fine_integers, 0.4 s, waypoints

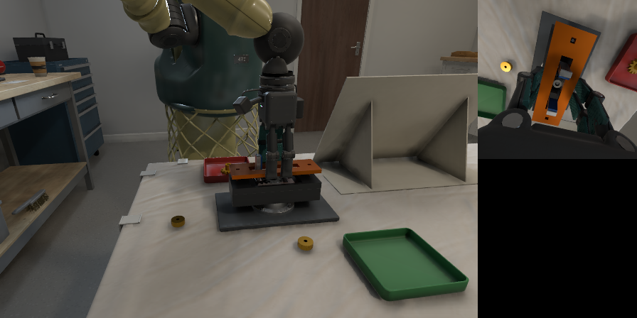R 697 -220 108, 0 0 -100, -92 38 0, 57. Base. Camera 1126 -552 334, -80 47 -37, 51 86 -1
69662,-21982,10831,-17478,26087,66,5745,0,0,0

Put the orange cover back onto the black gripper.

69600,-21999,10483,-17476,26083,42,4642,19,2,0
